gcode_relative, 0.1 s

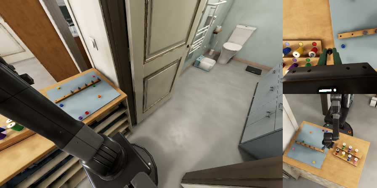R 608 130 144, 0 -1 -100, -5 -100 1, 17. Base. Head -45 48. Camera -112 -55 576, 47 -47 -74, -71 -71 0

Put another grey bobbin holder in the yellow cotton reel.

G91 G1 X-3.4 Y20.4 Z1.3 A0.0 B0.0 C0.0 S0.0
